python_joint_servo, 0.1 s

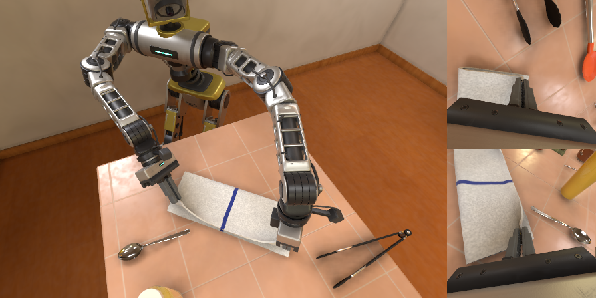R joints 96 -19 -103 46 -81 37 -26, 551 268 31, 38 62 -68, 91 -11 41, 6. L joints -66 132 38 35 122 -70 -110, 552 595 35, 22 17 -96, 97 1 23, 3. Torso joints 334. Camera 728 503 628, -53 -23 -81, -38 92 -2
right.servo_j([1.680, -0.326, -1.797, 0.799, -1.407, 0.642, -0.460])
right.gripper.move(0.006)
left.servo_j([-1.146, 2.296, 0.668, 0.613, 2.126, -1.220, -1.913])
left.gripper.move(0.003)
torso.move(0.334)

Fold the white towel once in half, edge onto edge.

right.servo_j([1.684, -0.329, -1.801, 0.796, -1.411, 0.643, -0.447])
right.gripper.move(0.018)
left.servo_j([-1.150, 2.301, 0.671, 0.602, 2.129, -1.224, -1.917])
left.gripper.move(0.016)
